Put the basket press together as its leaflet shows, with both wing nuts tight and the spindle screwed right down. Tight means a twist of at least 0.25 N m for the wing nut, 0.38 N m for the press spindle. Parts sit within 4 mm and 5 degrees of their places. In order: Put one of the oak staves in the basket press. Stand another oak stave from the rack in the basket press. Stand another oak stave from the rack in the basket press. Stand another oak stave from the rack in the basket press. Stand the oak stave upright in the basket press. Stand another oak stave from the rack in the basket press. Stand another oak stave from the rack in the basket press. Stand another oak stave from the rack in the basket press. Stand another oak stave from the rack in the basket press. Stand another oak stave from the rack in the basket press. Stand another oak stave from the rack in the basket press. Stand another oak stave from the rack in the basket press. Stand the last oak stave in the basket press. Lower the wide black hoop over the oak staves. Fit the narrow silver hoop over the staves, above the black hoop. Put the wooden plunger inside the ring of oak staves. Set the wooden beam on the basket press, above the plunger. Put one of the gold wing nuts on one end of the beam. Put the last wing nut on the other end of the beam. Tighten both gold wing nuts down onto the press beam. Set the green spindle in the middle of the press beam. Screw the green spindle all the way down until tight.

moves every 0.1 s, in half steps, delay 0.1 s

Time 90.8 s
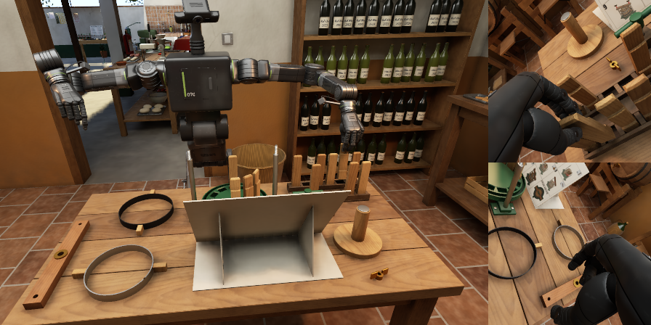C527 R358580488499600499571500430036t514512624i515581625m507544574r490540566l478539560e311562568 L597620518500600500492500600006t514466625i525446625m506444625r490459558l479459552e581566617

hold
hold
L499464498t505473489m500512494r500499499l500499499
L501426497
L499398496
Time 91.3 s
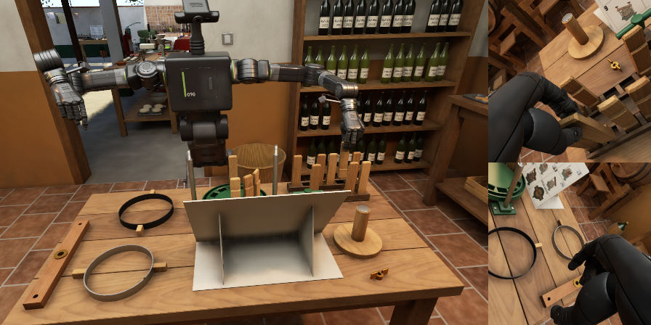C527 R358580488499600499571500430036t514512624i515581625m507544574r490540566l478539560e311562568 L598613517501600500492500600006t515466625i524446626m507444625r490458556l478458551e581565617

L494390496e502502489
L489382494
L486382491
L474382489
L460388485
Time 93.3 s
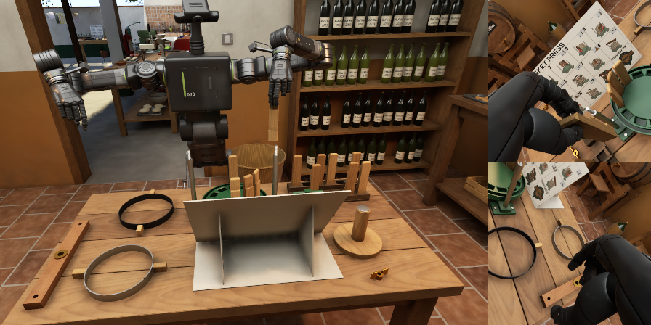C527 R358580487499600499571500430036t514512624i515581625m507544574r490540566l478539560e311562568 L515570495499600499519501598006t516466625i526446625m508445625r490457556l478458551e578539574

L404544458498516501500
L407550454498514501500
L413554452499514503500
L418558448499514503500
L423562440499514503500e449508423
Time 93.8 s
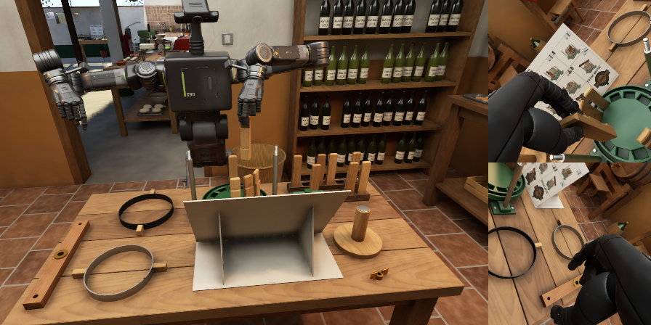C527 R357580487499600499571500430036t514512624i515581625m507544574r490540566l478539560e311562568 L494583484499600499531501595006t516466625i526446625m508445625r490457556l478458551e567537553

L432566436
L442570432
L450572427
L462570424
L479560435
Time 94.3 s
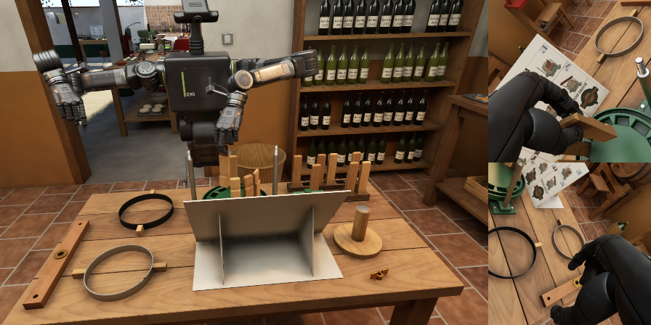C527 R357580487499600499571500430036t514512624i515581625m507544574r490540566l478539560e311562568 L478601466498600500534501594006t516466625i526446625m508445625r490457556l478458551e552544535

L494548451496500500500e470526473
L506542466e483520485
L508540476e487520488
L508526486
Lt506473489i494516493m498512495
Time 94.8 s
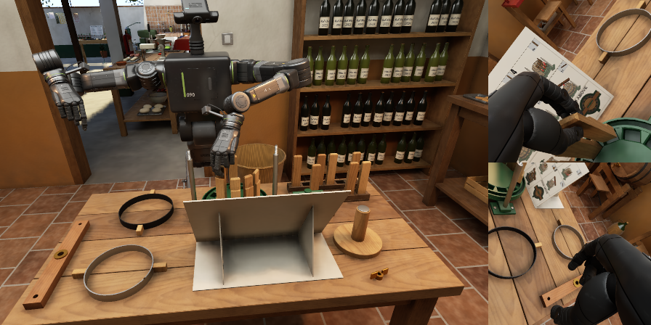C527 R358580487499600499571500430036t514512624i515581625m507544574r490540566l478539560e311562568 L477613457499600498535502594006t516466625i526446625m508445625r490457556l478458551e547549530

hold
hold
Lm498509495
hold
hold
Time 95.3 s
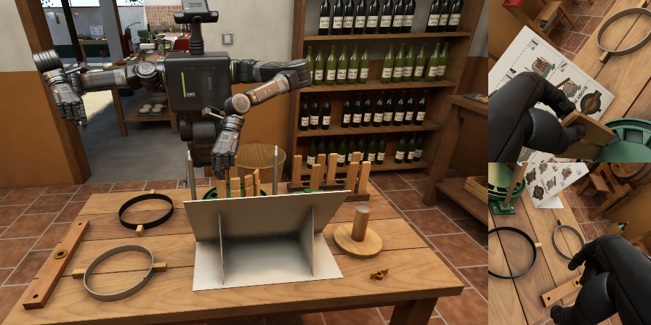C527 R357580487499600499571500430036t514512624i515581625m507544574r490540566l478539560e311562568 L478613457499600498534502594006t519466625i521444626m506447625r490457556l478458551e547550530

Lt502473489m499507497
hold
L504496505t501473489m500506497
hold
hold
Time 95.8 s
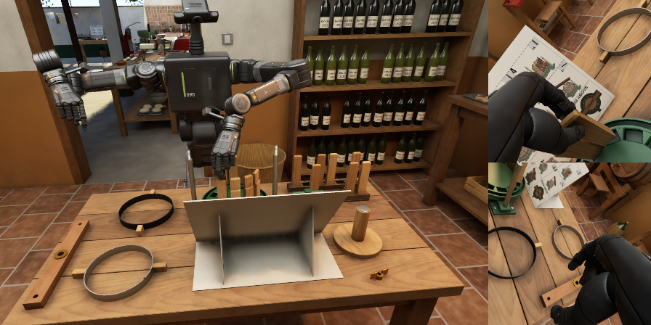C527 R357580487499600499571500430036t514512624i515581625m507544574r490540566l478539560e311562568 L478612457499600498534502594006t518466625i521444626m506447625r490457556l478458551e547549531

Lt500473489m499508496
hold
hold
L501500502500510500500
L500502500500524500500
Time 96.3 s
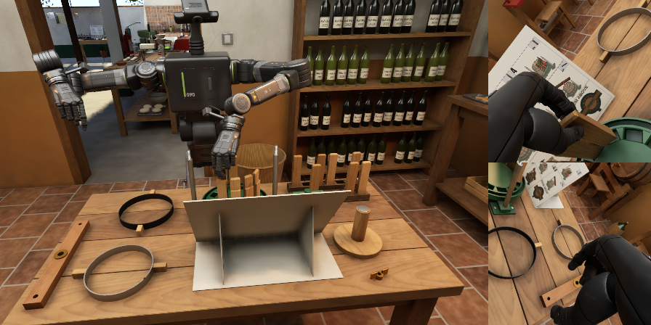C527 R357580487499600499571500430036t514512624i515581625m507544574r490540566l478539560e311562568 L478613457499600498537502593006t517466625i521444626m506446626r490457556l478458551e548550531

L500504500501530502500
L500502500501530502500t500474489
L502500499500520500500
hold
L501498502500502500500
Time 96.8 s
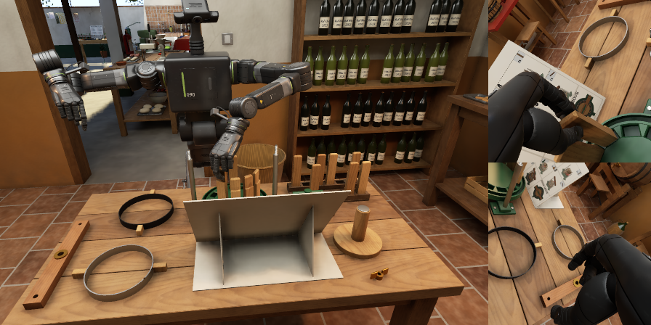C527 R358580487499600499571500430036t514512624i515581625m507544574r490540566l478539560e311562568 L478614456498600499554502584006t516466625i521445626m506446626r490457556l478458551e548552531

hold
hold
L502500499498492501500
L502500499499486503500t500474490
L500498500498490501500
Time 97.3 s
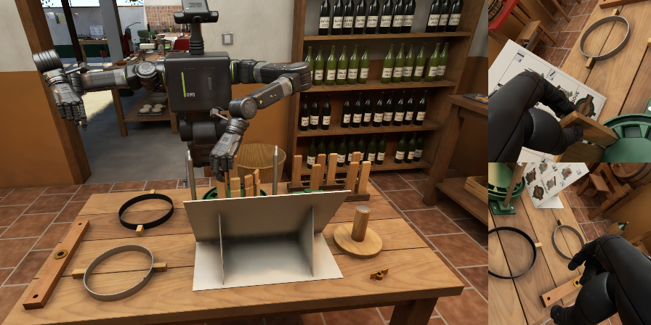C527 R357580487499600499571500430036t514512624i515581625m507544574r490540566l478539560e311562568 L478614456497600499550503586006t516466625i521445626m506445626r490457556l478458551e548552531

hold
L503498501
hold
hold
hold
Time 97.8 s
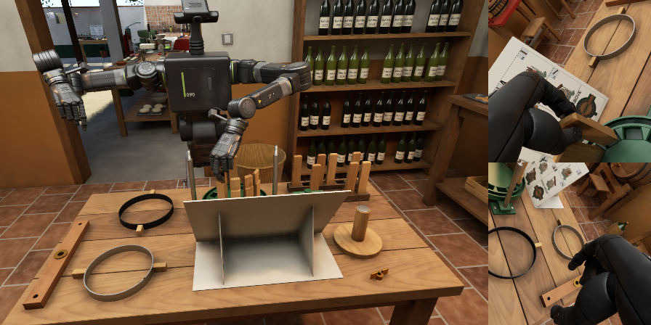C527 R357580487499600499571500430036t514512624i515581625m507544574r490540566l478539560e311562568 L478614456498600498549503587006t514466625i521446626m506445626r490457556l478458551e548552531

L501498504500492500500
L501496504500486500500
L501496502500482500500e496484500
L503496501500484500500
L503494501498490501500
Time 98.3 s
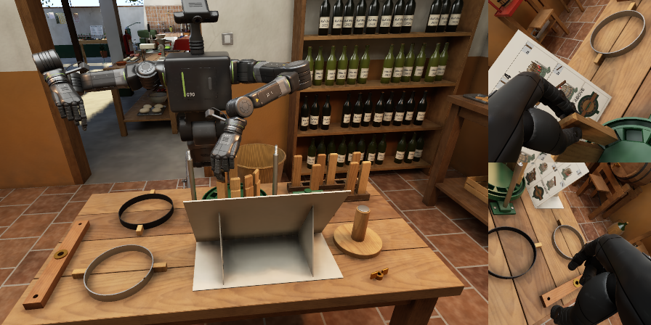C527 R357580487499600499571500430036t514512624i515581625m507544574r490540566l478539560e311562568 L478614456498600498539503592006t514466625i521446626m506445626r490457556l478458551e547550530

hold
hold
hold
hold
L503506503500498500500
L504516505
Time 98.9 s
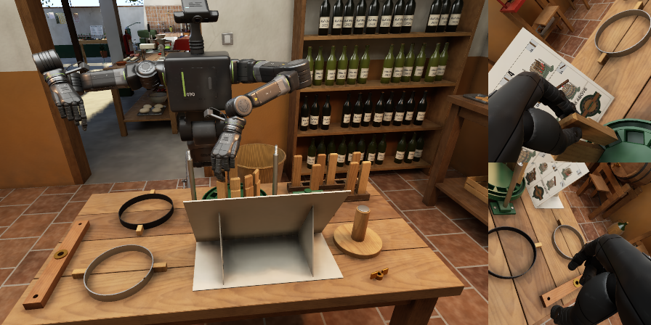C527 R357580487499600499571500430036t514512624i515581625m507544574r490540566l478539560e311562568 L478614456498600497537503593006t514466625i521446626m506445626r490457556l478458551e547550530

L502522506
L501522504
L501526504
L501528504
L501516504
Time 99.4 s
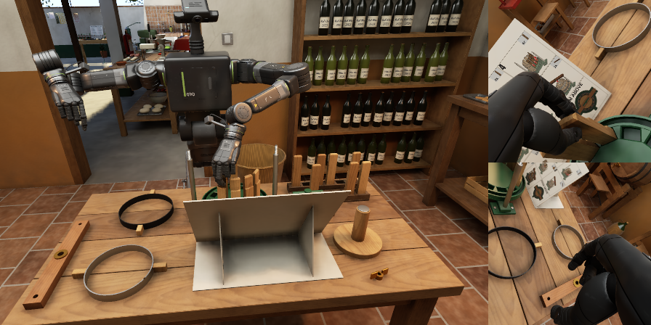C527 R357580487499600499571500430036t514512624i515581625m507544574r490540566l478539560e311562568 L478621456498600497537503593006t514466625i521446626m506445626r490457556l478458551e547554530

Lt502474490i499515493m499511494
L503502503
hold
Lt501480493i499511496m500507497
Lt500493498i500504499m500503499
L503500501t500501500i499500500m500499500
Lt500501500i499499500m500499500
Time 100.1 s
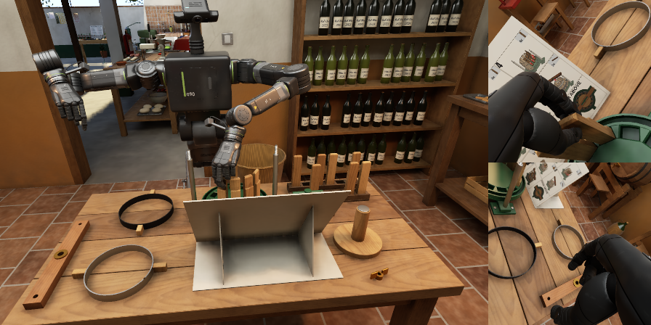C527 R357580487499600499571500430036t514512624i515581625m507544574r490540566l478539560e311562568 L478621456498600497537503593009t514468625i523445626m505444626r490457556l478458551e547554530

L503494501i499500500m500500499
L504468500i500499500m500499500
L511438502t500503500i499496500m500496500
L537426507500500500500t501508499i500487499m500489499r500502504l500500502e526458522
L566434511t501507499i501490499m501491499r500501504l501502505
L595454513t501502500m501495500r500503504l501503506
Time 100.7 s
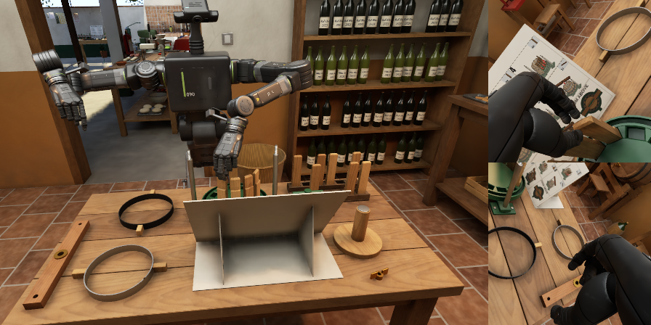C527 R357580487500600499571500430036t514512624i515581625m507544574r490540566l478539560e311562568 L483610457498600497537503593022t514473624i522437625m505436625r490458558l478458552e552547535

L606476515t501498500i501499500r500501505l500501503
L612486519r500501505l500500502
L611492521r500499503l500500502e555504560
L611498526502494499500r500500502e549500560
L611500528502488499500
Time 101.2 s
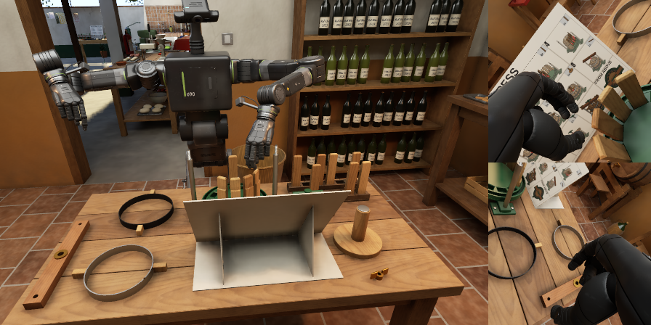C527 R358580487499600499571500430036t514512624i515581625m507544574r490540566l478539560e311563568 L510605461498600497536503593024t515473624i523433625m506434626r490460565l478460558e567548550

L608502531502478499500l500500501
L609510537502470499500
L607512544501466497500
L603512550503464497500l501501501
L594516554504464499500
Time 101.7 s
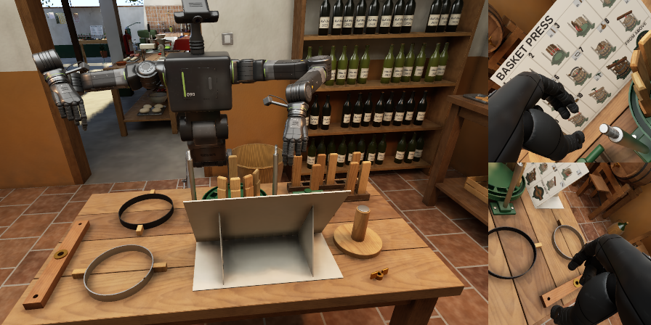C527 R358580487499600499571500430036t514512624i515581625m507544574r490540566l478539560e311562568 L538607471499600498514502599024t515473624i523433625m506434626r490460566l478460559e577551568

L589522558504466499500e526508567
L582530563502476499500e521510571
L575532566502486499500
L560538562502494499500
L543536550
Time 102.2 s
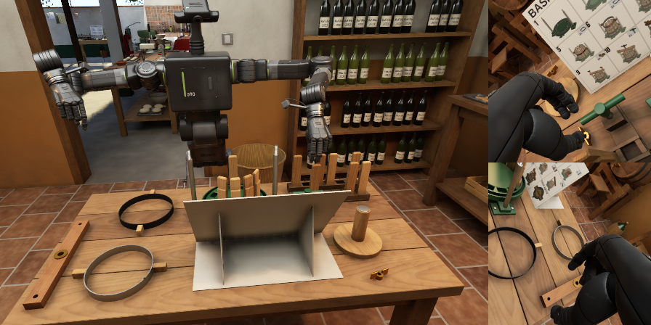C527 R358580487499600499571500430036t514512624i515581625m507544574r490540566l478539560e311562568 L560614486500600501492499600024t515473624i523433625m506434626r490460566l479461560e583555586

L522520528
hold
hold
hold
hold
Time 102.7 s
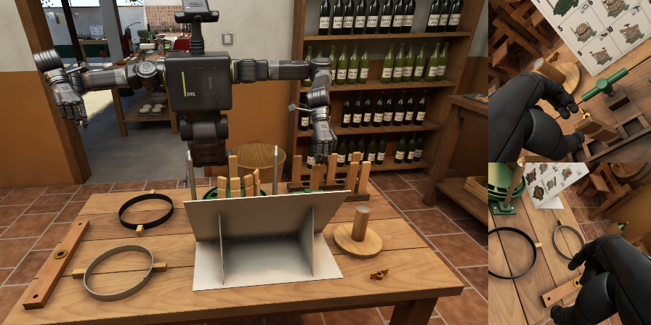C527 R358580487499600499571500430036t514512624i515581625m507544574r490540566l478539560e311562568 L564618492500600501492499600024t515473624i523433625m506434626r490460566l479461560e583556590

hold
L500500500
L499500498
hold
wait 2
L497520499
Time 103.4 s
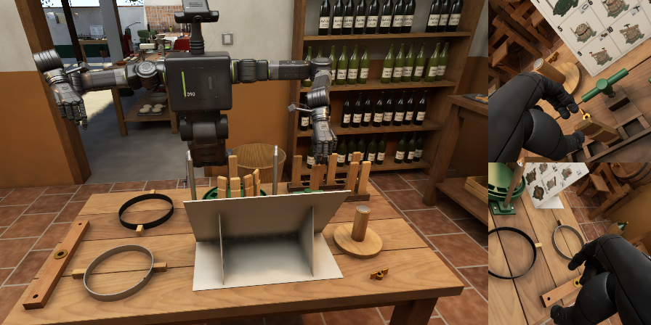C527 R358580487499600499571500430036t514512624i515581625m507544574r490540566l478539560e311562568 L564618491500600501491499600024t515473624i523433625m506434626r490460566l479461560e583556590

L494542496498500501500t500498500i501502500m500503500
L497552497t500495500i501504500m500506500
L499544498i500504500
L500528500t500496500i500505500m500506500
Lt500496500i500505500m500506500
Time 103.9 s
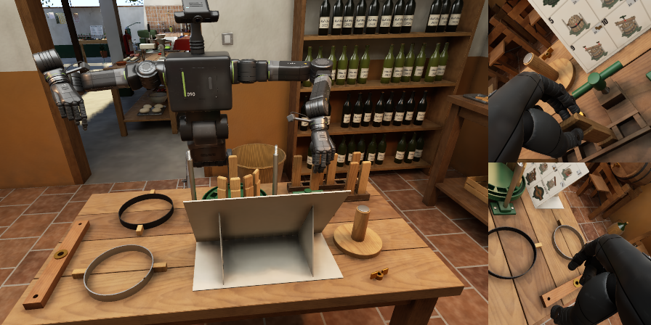C527 R358580487499600499571500430036t514512624i515581625m507544574r490540566l478539560e311562568 L563629491500600500492500600014t515468624i524438625m506440626r490460566l479461560e583558587

Lt500496500i500505500m500506500
L500498500t500501500i500505500m500501499
Li500505500
L500500500t500497499i500501500m500503499
Lt501486496i499503498m500507498r500500499l500500499
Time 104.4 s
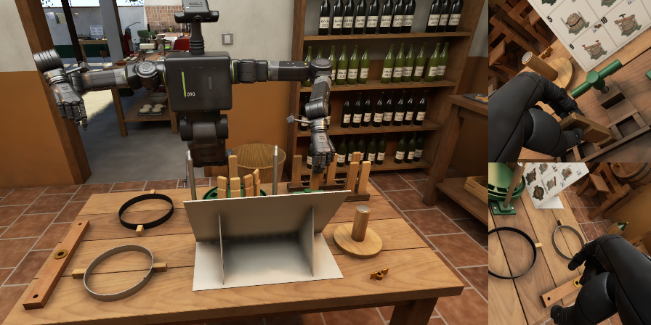C527 R358580487499600499571500430036t514512624i515581625m507544574r490540566l478539560e311562568 L563629491500600500491500600010t515469625i524444626m506443625r490460566l479461560e583558587

L500496500t502477492i498507496m499511495r500500497l500500497
L500480500t503472489i497511495m499513493
L500462500t502474490r500500497l501500497
L500454500r500500497l501499497
L497458499
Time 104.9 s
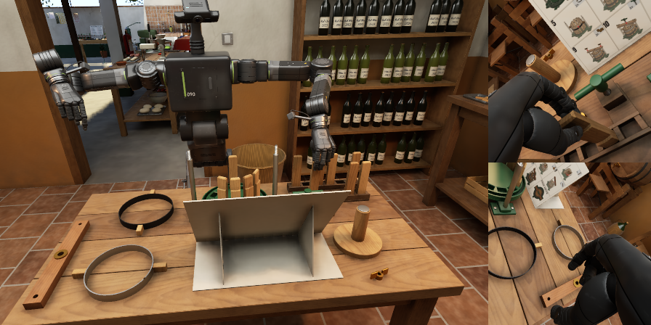C527 R358580487499600499571500430036t514512624i515581625m507544574r490540566l478539560e311562568 L563623491500600500491500600007t516465624i523443625m508444625r491460562l479461556e583557589

L497472499m498513493r500500497l500500498
Ll500500498
Lr499499497l500500498
hold
L500494500500502500500
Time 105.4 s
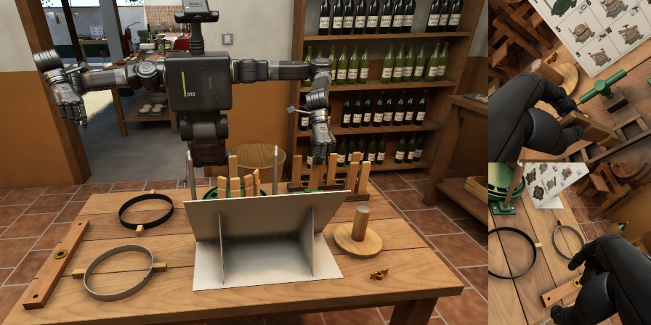C527 R358580487499600499571500430036t514512624i515581625m507544574r490540566l478539560e311562568 L563620491500600500491500600007t516465624i523444625m509444625r490460558l479460553e583557589

L498468501500510500500m497514493r500499499l500499499
L497438503500520500500
L493414505500530500500
L490404508500536500500r500499499l500499499
L483404511500538500500
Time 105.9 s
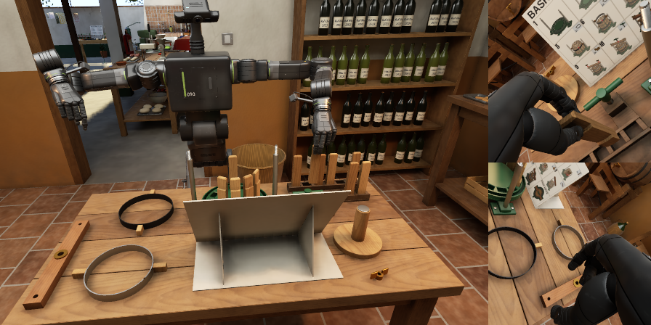C527 R358580487499600499571500430036t514512624i515581625m507544574r490540566l478539560e311562568 L561604492500600500511500599007t516465624i523444625m509445625r490459557l478459551e583555592

L476408511500538500500
L466416513500538500500i499510496m496515492r499499500
L454422514500540500500
L441436514500540500500e495480482
L429448510501538502500e494476479
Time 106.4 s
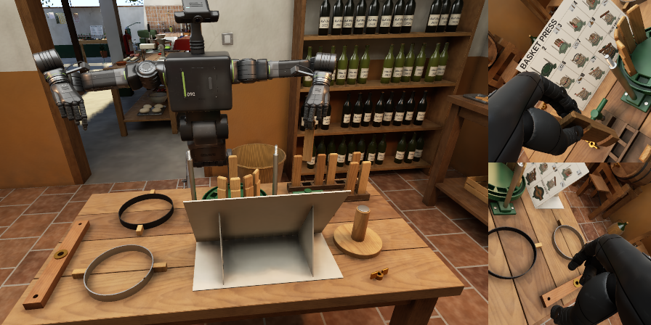C527 R358580487499600499571500430036t514512624i515581625m507544574r490540566l478539560e311562568 L551584495500600499544501590007t516465624i524444625m508445625r489458556l478458551e583552589

L416464505501538502500
L409480498501538502500
L410496490500538500500
L414510484500538500500i498509497
L416518477499538503500
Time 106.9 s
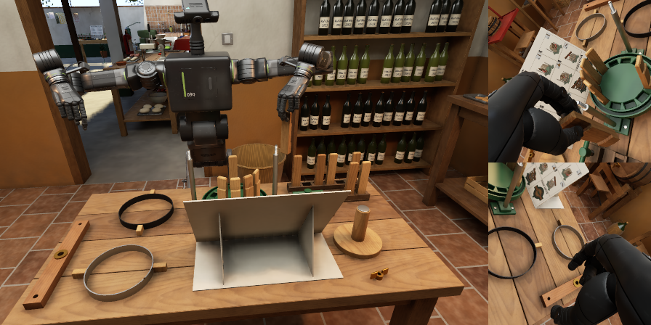C527 R358580487499600499571500430036t514512624i515581625m507544574r490540566l478539560e311562568 L529580494500600499572501569007t516465624i524444625m508445625r489458556l478458551e580547578

L418522470499538503500
L424528463499538503500e471492425
L428536457501538502500e466496423
L441546452500538500500e462506423
L456558453500538500500e459520426
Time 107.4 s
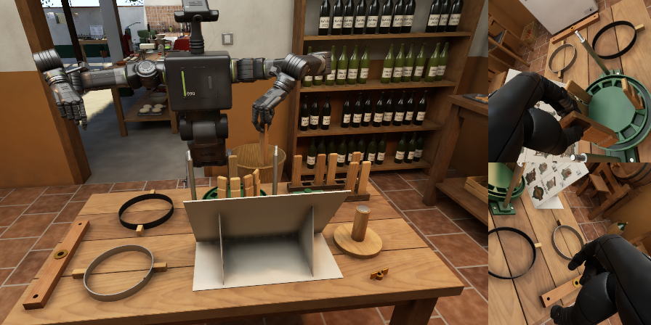C527 R358580487499600499571500430036t514512624i515581625m507544574r490540566l478539560e311562568 L510589484498600499591502541007t516465624i524444625m508445625r489458556l478458551e572546558

L477566464499536503500e468530444
L493572477499534503500e476536460
Re500498500 L504568488498528501500e483536472
L506554493498522501500e486528480
L506546500498518501500e491524488
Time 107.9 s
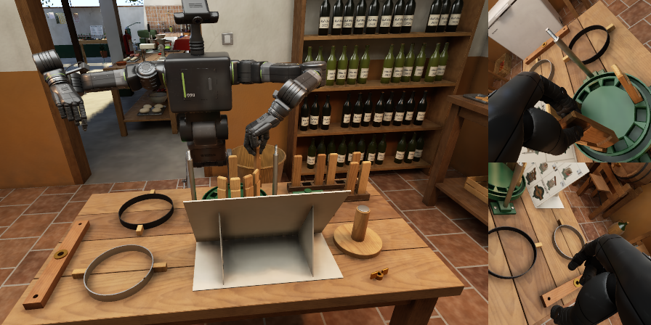C527 R358580487499600499571500430036t514512624i515581625m507544574r490540566l478539560e311562568 L507606477497600500599503514007t516465624i524444625m508445625r489458556l478458551e566554547

L504546505500514500500e491518488
L501528504e495512493
hold
L503500501
hold
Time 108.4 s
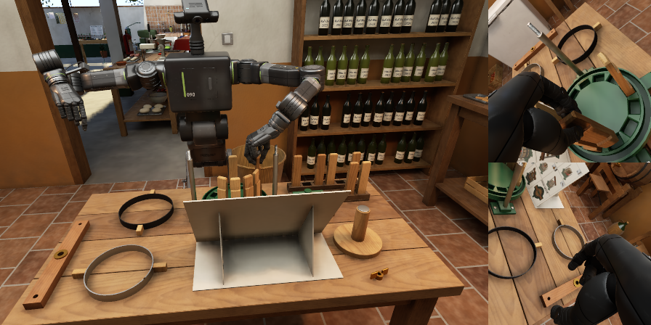C527 R358580487499600499571500430036t514512624i515581625m507544574r490540566l478539560e311562568 L507612478497600500600503508007t516465624i524444625m508445625r489458556l478458551e564557546

Lt501475490i498508497m497516491
hold
hold
Li498509497m499514492
hold
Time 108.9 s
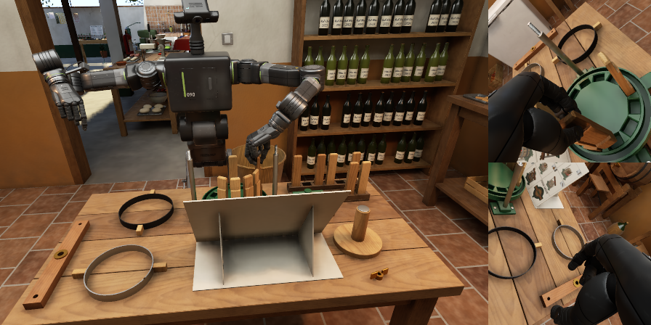C527 R358580487499600499571500430036t514512624i515581625m507544574r490540566l478539560e311562568 L507612478497600500600503508007t516465624i524443625m504445625r489458556l478458551e565557546

L501496504500502500500
Li499511496m502512494
hold
hold
L500504506502512499500
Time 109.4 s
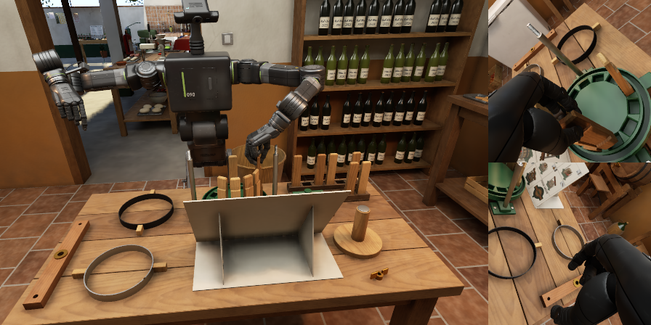C527 R358580487499600499571500430036t514512624i515581625m507544574r490540566l478539560e311562568 L507612478497600500600503507007t516466624i525443626m504445625r489458556l478458551e565557546

L500510511502524499500t500475490i497509496m501513493
L500508511502520499500
hold
hold
hold
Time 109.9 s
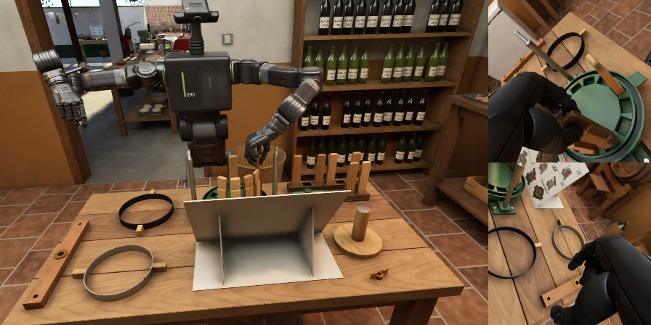C527 R358580487499600499571500430036t514512624i515581625m507544574r490540566l478539560e311562568 L507614479498600501600502496007t516465624i523443625m503445625r489458556l478458551e563558544

Lt499476490i499511496
hold
hold
L501506497
L502514493
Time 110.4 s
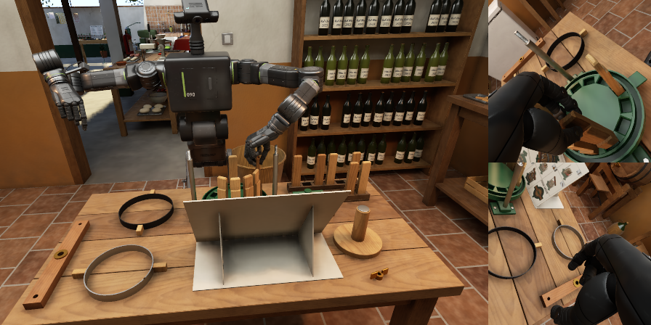C527 R358580487499600499571500430036t514512624i515581625m507544574r490540566l478539560e311562568 L507614479498600501600502496006t516465624i525443625m503445625r489458556l478458551e563558543

L502520495
L501524497
L501528502
L501528502
L503518501t498476490i497510496m502514492
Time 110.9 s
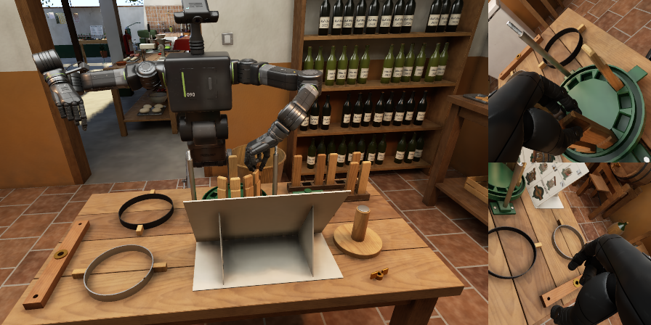C527 R358580487499600499571500430036t514512624i515581625m507544574r490540566l478539560e311562568 L507621478498600502600502496006t516466624i525443625m503445625r489458556l478458551e562562542

hold
hold
hold
L503500501t499487496i499505499m497507497
L503498501t500499500i501500500m499500500
Lt500501500i500499500m500499500
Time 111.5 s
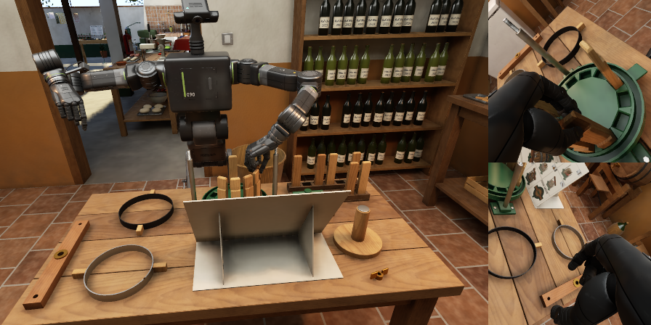C527 R357580487499600499571500430036t514512624i515581625m507544574r490540566l478539560e311562568 L507622478498600501600502496008t516466624i524443625m509445625r489458556l478458551e561562542

L503494501t500499500m501500500
L501470504500488500500t500500499e510478509
L502440510500476500500t500500499i500499499m501499499
L504424522500466500500t499506499i500493500m501490499r500501502l500501501
L512428536500462500500t499508500i500492500m499487499r500501504l501503503
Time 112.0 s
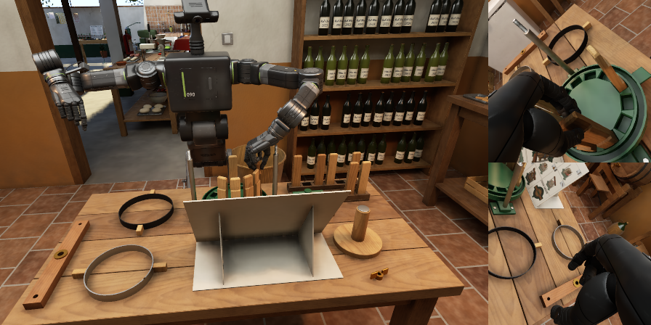C527 R358580487499600499571500430036t514512624i515581625m507544574r490540566l478539560e311562568 L507614479498600501600502507012t516469624i524442625m510443625r489458556l478458551e566557547

L521442548498460501500t499505500m498492500l501502505
L532456554498460501500t500500501m497498500r500501506l501501503
L544468558500458500500t500498500l500500502
L553476555502458499500r500501505l500500502e541488589
L560484550502460499500m499501501r500500502e536494589
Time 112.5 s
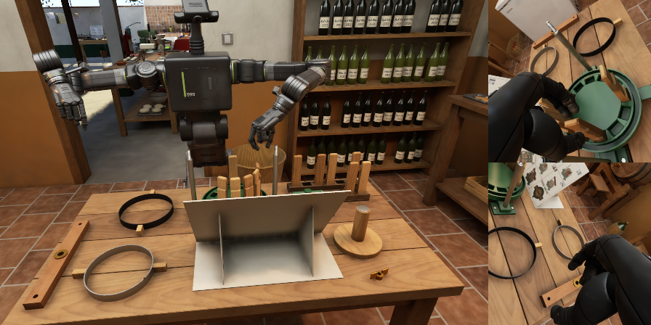C527 R358580487499600499571500430036t514512624i515581625m507544574r490540566l478539560e311562568 L515602491498600500591502542025t515473625i524434625m507433625r490460564l478461556e578552568

L566488543500460500500r500500502l501500502e527502588
L570496537500460500500
L571498535500460500500l500500502
L572504532502460499500l500500502
L573506528502460499500
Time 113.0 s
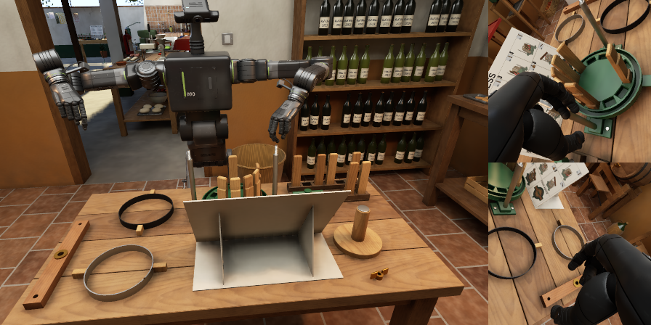C527 R358580487499600499571500430036t514512624i515581625m507544574r490540566l478539560e311562568 L532600502498600499570502572024t515473624i524434625m506434626r490460566l478461559e583554590

L573508523501460497500
L572512519501460497500
L574516519500460500500
L573520517500460500500
L571526518501460497500
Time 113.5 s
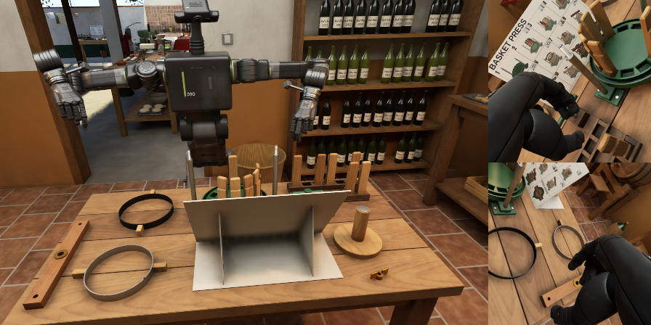C527 R358580488499600499571500430036t514512624i515581625m507544574r490540566l478539560e311562568 L551603508499600499539501592024t515473624i524434625m506434626r490460566l478461560e583558605

L568532515501460497500
L568536515502458499500e494512534
L563538512500460500500e494510528
L556544511499462498500e493506522
L546544508501466497500e496502512
